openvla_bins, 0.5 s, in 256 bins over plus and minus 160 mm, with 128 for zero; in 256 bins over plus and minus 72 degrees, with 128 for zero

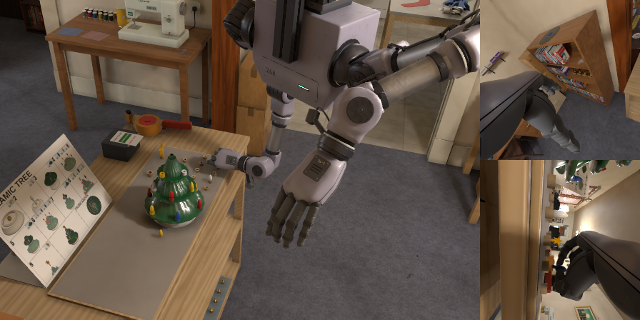R -94 -2 1965, -40 -17 90, -90 -13 -42, 1, tips 15 34 108, 22 56 110, 5 45 64, -12 42 58, -28 39 52. L 103 105 896, -4 80 60, 73 -39 57, 96, tips 15 12 123, 26 -105 124, 5 -106 125, -16 -106 122, -40 -102 103. Base. Camera 2083, 4 -80 -60

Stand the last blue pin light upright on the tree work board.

128 131 129 132 127 129 1 128 128 128 128 128 128 128 128 128 128 128 128 128 128 128 128 128 128 128 128 128 255 128 128 128 128 128 128 128 128 128 128 128 128 128 128 128 128 128 128
